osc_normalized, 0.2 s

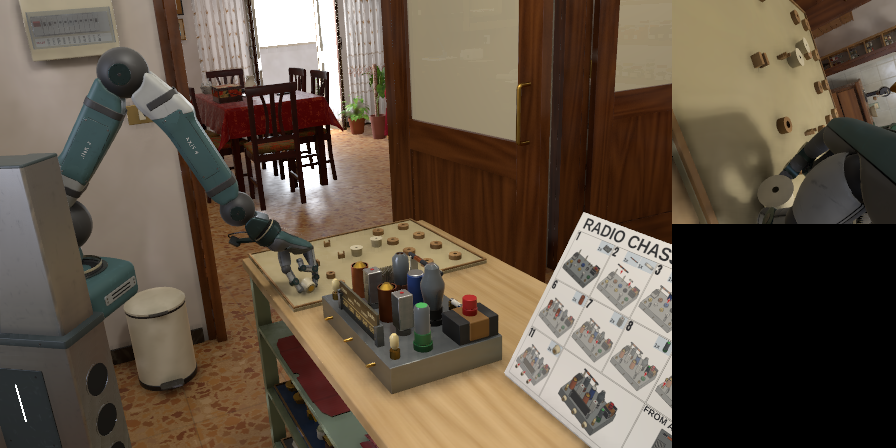R 254 -451 847, -24 -30 -92, 78 -62 0, 13, tips 14 28 124, 15 67 125, 6 45 63. Base. Camera -973 -884 1422, 91 26 -32, 25 -97 -8

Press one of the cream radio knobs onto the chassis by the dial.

[0.000, 0.001, -0.007, 0.000, 0.000, 0.000, 1.00, 0.000, 0.008, 0.000, 0.005, -0.007, -0.001, 0.000, 0.000, 0.000, 0.000, 0.000, 0.000]
